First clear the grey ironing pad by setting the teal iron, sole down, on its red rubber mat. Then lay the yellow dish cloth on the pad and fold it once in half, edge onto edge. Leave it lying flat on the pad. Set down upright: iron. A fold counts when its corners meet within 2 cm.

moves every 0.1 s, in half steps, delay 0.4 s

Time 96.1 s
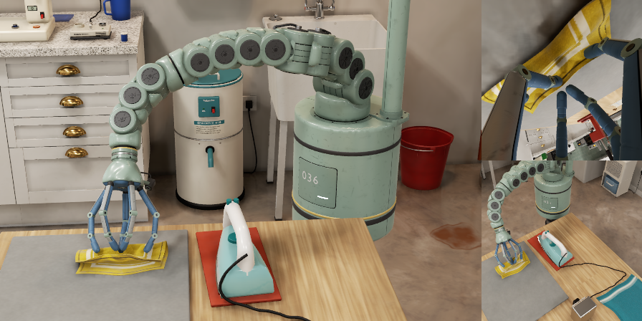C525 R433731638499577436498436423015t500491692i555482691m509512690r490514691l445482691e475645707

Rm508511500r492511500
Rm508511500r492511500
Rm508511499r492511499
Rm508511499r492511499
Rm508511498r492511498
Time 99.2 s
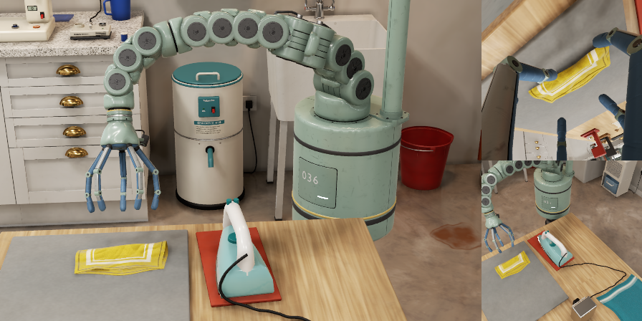C525 R431720664504587450505450413090t500475692i575476692m538553692r462552691l424475692e473630719

hold
hold
R502506483498500500500
R502510467496500499500
R503516446494500499500
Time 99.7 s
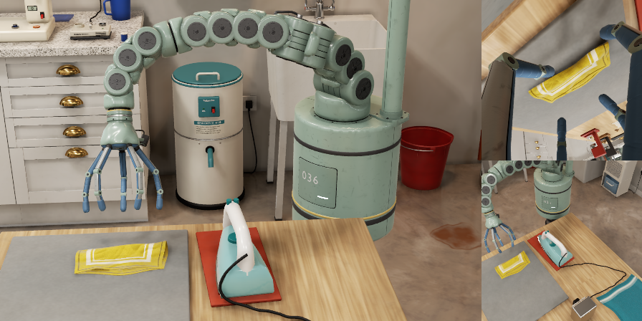C525 R431720664504587450505450413092t500473692i586472691m538553692r462552691l414472692e473630719

R503520434492500500500
R505524427492500500500
R505528433492500500500
R503534454494500499500
R500536475
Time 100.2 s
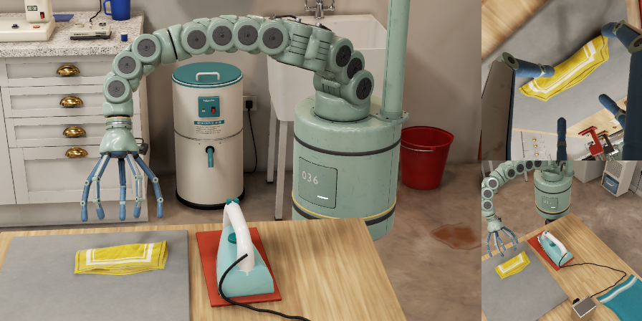C525 R432723653504585447505447416092t500473692i586472692m538553692r462552691l414472692e473636712

R500536492496502501500
R502532500
R500516502
hold
hold
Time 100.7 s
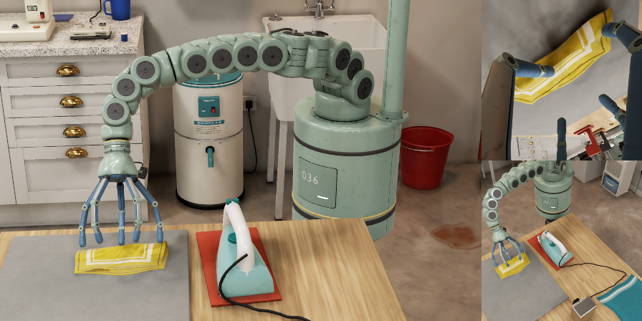C525 R432731642505582443505443418092t500473692i586472692m538553692r462552691l414472692e473646706

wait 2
R500502500
R500504500
R500506500
hold
R500504500
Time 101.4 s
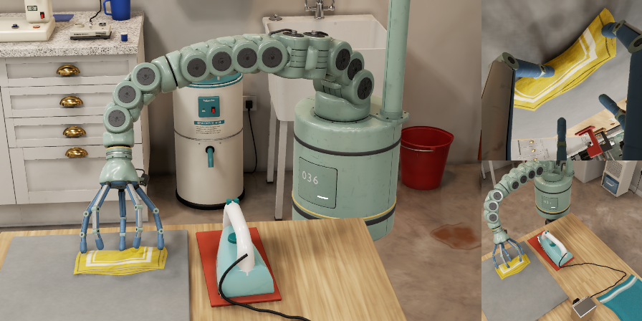C525 R432733642504582442505442418092t500473692i586472692m538553692r462552691l414472692e473647706

hold
R500504500
hold
hold
R500490500
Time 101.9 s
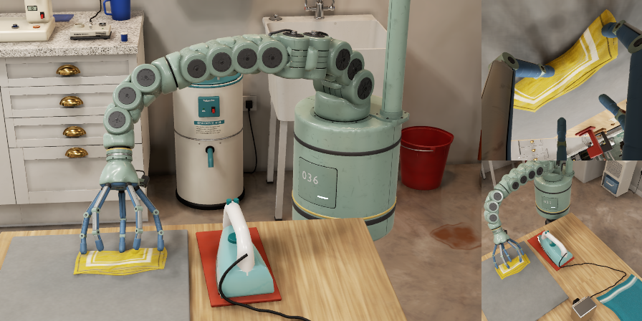C525 R432734642504582442505442418092t500473692i587472691m538553692r462552691l414472692e473647706

R500474500
R500456500
R500450500
R498466500
hold
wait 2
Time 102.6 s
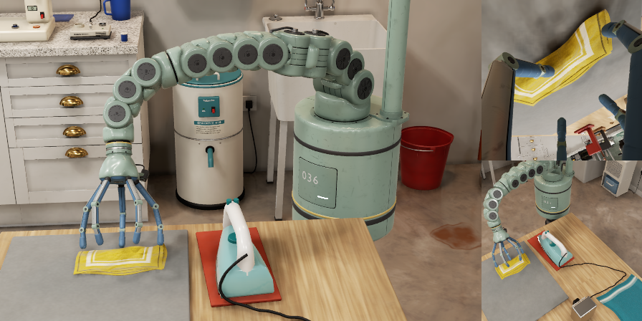C525 R432728642504582442505442418092t500473692i586472691m538553692r462552691l414472692e473642707

R499492513t500471500i466511500m494492500r505493500l534511500
R499482529502500500500t500466500i472509500m498497500r502497500l528509500
R499470546504500501500t500469499i487504499m502503500r498503500l513504499
R497464556t500485499m505507500r495506500l496499499
R495458567506498499500
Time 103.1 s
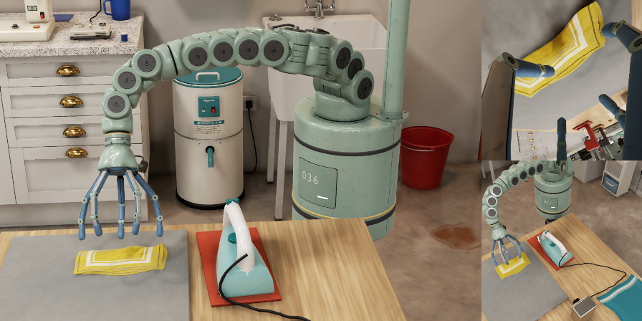C525 R432725642504582443505442418092t500472692i585473692m538552692r462552691l415473692e473640708

R495452575506498499500
R496452577506498501500i501500500
R495452575506498501500
R494456569506500499500
R496464561506500499500
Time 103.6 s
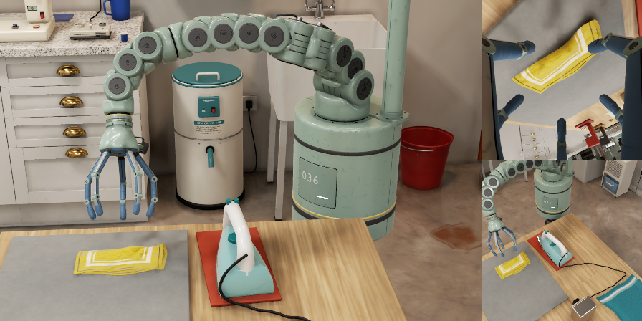C525 R431715657503584445506445417122t500433691i563479692m539554692r461554691l436479691e474629719

R497470546
R497478530
R497490515502498500500
hold
hold
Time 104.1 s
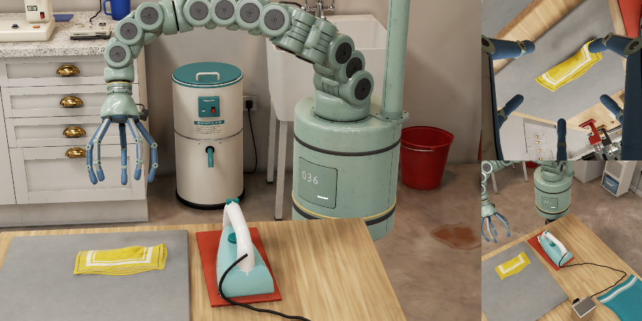C525 R430704676503586449506449414122t500432691i564479692m540554692r461554691l436479691e475619730

hold
hold
hold
hold
hold
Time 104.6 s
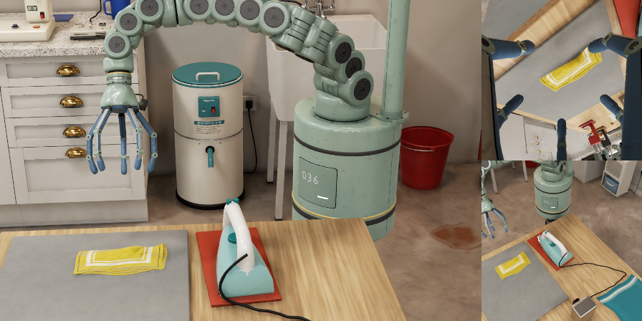C525 R430702679504586450507450414122t500433691i564479692m540554692r461554691l436479691e475619731

hold
hold
hold
hold
hold
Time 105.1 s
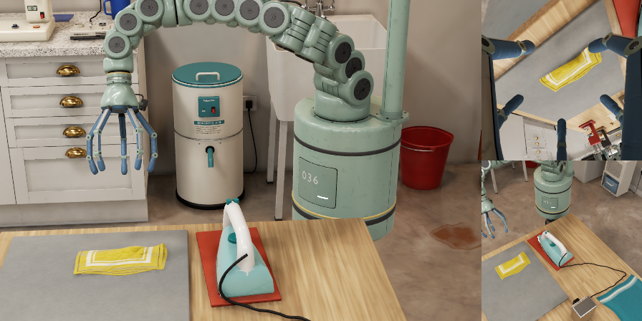C525 R430702679504586450507450414122t500433691i564479692m540554692r461554691l436479691e475619730

hold
hold
hold
hold
hold
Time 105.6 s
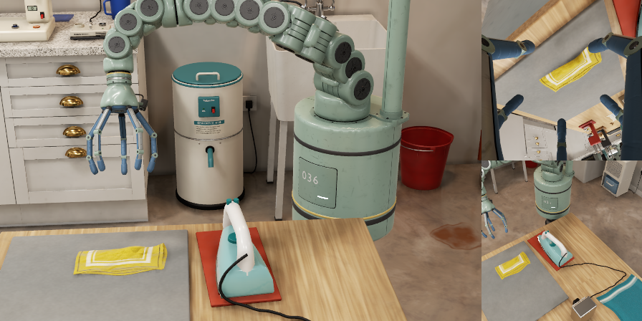C525 R430702679504586450507450414122t500433691i564479692m540554692r461554691l436479691e475619730

done
